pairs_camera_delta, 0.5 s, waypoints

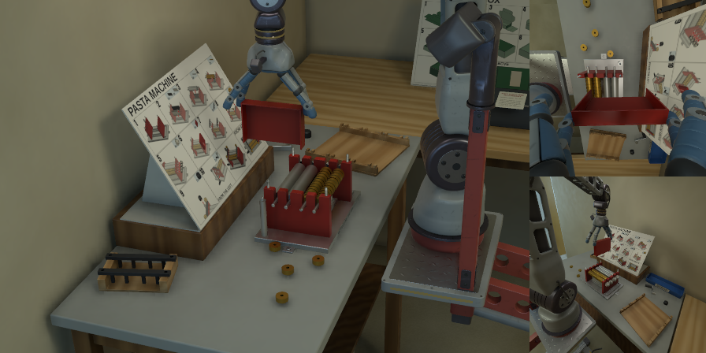R 15 -141 1741, 3 89 46, -94 -13 31, 126, tips 19 -94 135, 18 93 137, -18 77 144, -18 -71 147. Base. Camera 976, -5 -89 -46

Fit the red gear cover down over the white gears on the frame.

position x=+68 y=-26 z=+94 rotation rx=+0.5 ry=+0.6 rz=+0.0 thumb thumb_x=+0 thumb_y=+0 thumb_z=+0 index index_x=+0 index_y=-1 index_z=+1 middle middle_x=+0 middle_y=-9 middle_z=+4 ring ring_x=+0 ring_y=+8 ring_z=+2 | base forward=+0 left=+0 turn_left=+0.0
